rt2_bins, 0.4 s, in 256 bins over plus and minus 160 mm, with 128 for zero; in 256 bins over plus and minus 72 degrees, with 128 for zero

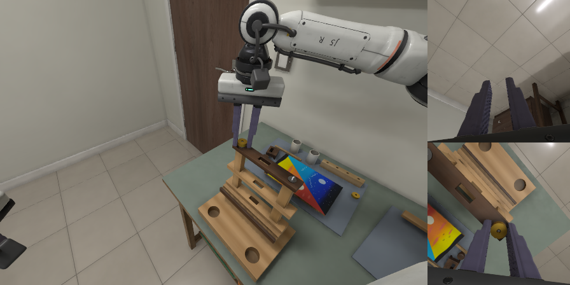R 459 -222 1085, 1 0 -100, 52 85 0, 25. L 386 307 1012, 27 36 -90, -92 36 -13, 24. Base. Head -20 40. Camera 150 -29 1378, 72 -26 -64, -34 -94 0

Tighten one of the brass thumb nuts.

0 128 128 128 128 128 39 255 128 128 128 128 128 128 208 128 128 128 128 128
